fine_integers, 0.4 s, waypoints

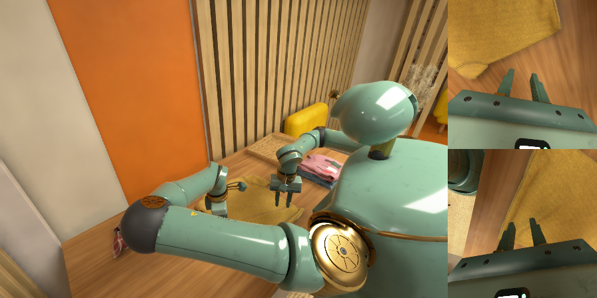R 361 -38 869, -1 8 -100, 78 62 4, 30. L 453 196 889, 3 -8 -100, -78 62 -7, 34. Base. Camera 37 504 1477, 67 -55 -50, -66 -75 -6
36126,-3836,86945,-13398,-27885,-971,3035,45344,19565,88947,13595,-28175,1308,3409,0,0,0

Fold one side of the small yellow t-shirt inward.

36125,1306,87030,-9760,-29598,-859,3035,50667,19841,88942,10264,-30149,1153,3809,0,-58,5
